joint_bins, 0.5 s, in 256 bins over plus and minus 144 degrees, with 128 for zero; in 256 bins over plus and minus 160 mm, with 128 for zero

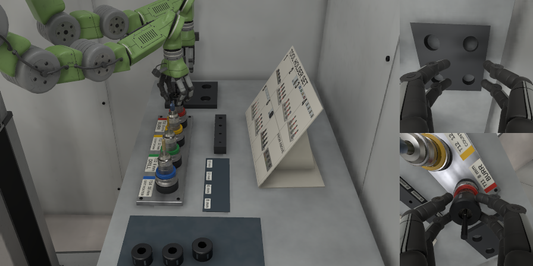R joints -50 36 28 34 41 -120 -49, 448 246 126, 0 0 -100, -76 64 0, 35, tips 19 -28 146, 18 23 145, -18 26 146, -18 -30 146. L joints 39 13 57 27 138 121 6, 483 523 119, -1 0 -100, 5 100 0, 51, tips 18 34 147, 18 -34 147, -18 -34 147, -18 34 146. Torso joints 817. Base. Camera 532 -1004 812, 0 83 -55, 100 -1 -3

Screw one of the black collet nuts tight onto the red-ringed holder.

128 130 122 133 129 126 72 69 128 128 128 128 130 129 128 128 128 128 128 128 128 128 128 128 128 128 128 104 128 128 128 128 128 128 128 128 128 128 128 128 128 128 128 128
